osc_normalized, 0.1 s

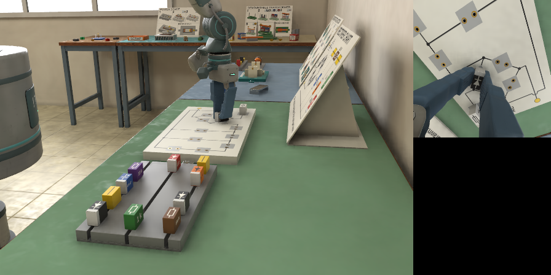R 654 -12 36, 0 1 -100, -22 98 1, 17. Base. Camera 221 -1076 356, 33 89 -32, 94 -35 -2

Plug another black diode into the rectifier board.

[0.000, 0.000, 0.000, 0.000, 0.000, 0.000, 0.29, 0.000, 0.000, 0.000]
